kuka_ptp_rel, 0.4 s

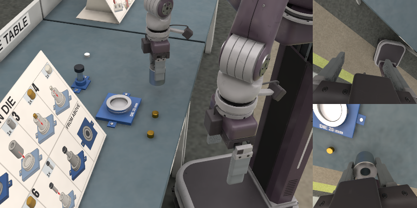R joints -25 48 35 98 -2 -1 27, 341 -59 89, -1 0 -100, 0 -100 0, 49. L joints 42 23 40 89 0 28 -42, 341 442 232, 0 0 -100, 0 -100 0, 94. Torso joints 830. Base. Camera 607 899 781, -21 -74 -64, -97 25 3

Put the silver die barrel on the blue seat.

R: PTP_REL {A1 0.16, A2 0.73, A3 -2.53, A4 -3.90, A5 4.05, A6 5.27, A7 -4.29}
R: GRIP(35.9)
